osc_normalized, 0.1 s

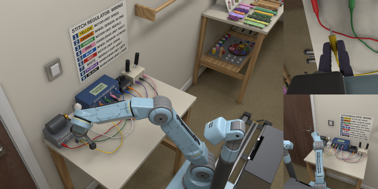R 579 306 938, 34 4 -94, 12 -99 0, 12. Base. Camera -134 749 1939, 44 -59 -67, -80 -59 -1

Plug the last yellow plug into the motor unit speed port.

[0.057, -0.003, -0.073, 0.005, -0.013, -0.043, 1.00, 0.000, 0.000, 0.000]
